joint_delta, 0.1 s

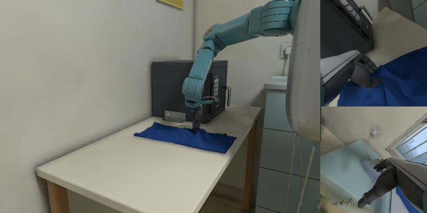R joints 123 1 -87 105 -100 96 -77, 403 76 1125, -1 0 -100, 100 0 -1, 96, tips 15 -12 123, 21 106 124, 4 106 125. L joints 92 51 143 118 -48 -86 -166, 138 525 772, 0 0 -100, -94 -35 0, 26, tips 15 -26 124, 22 -67 125, 4 -68 125. Torso joints 296. Camera -757 176 1091, 84 50 -23, 51 -86 -1

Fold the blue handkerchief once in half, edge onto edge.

L512490480511496498508501t500500500i500500500m500500500
